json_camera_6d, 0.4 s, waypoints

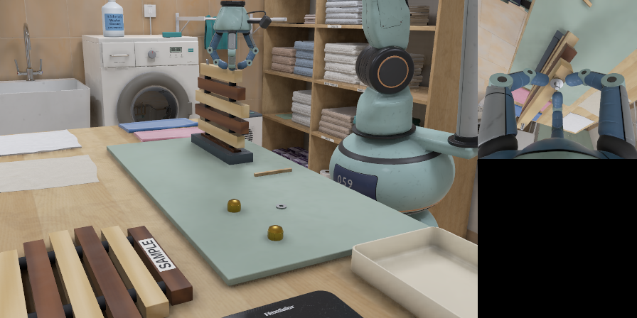R -16 -223 1198, -1 96 28, -87 13 -47, 29, tips 0 -23 132, 19 11 133, -19 12 132. Base. Camera 363, 1 -96 -28
{"arm": {"position": [-0.016, -0.223, 1.198], "rotation": [0.490, 0.248, -0.835, -0.871, 0.126, -0.474], "gripper": 0.029, "thumb": [0.000, -0.023, 0.132], "index": [0.019, 0.011, 0.133], "middle": [-0.019, 0.012, 0.132]}, "base": [0.000, 0.000, 0.000]}

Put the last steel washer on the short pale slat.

{"arm": {"position": [-0.016, -0.234, 1.193], "rotation": [0.490, 0.248, -0.835, -0.871, 0.126, -0.474], "gripper": 0.032, "thumb": [0.000, -0.024, 0.132], "index": [0.021, 0.012, 0.133], "middle": [-0.021, 0.012, 0.132]}, "base": [0.000, 0.000, 0.000]}
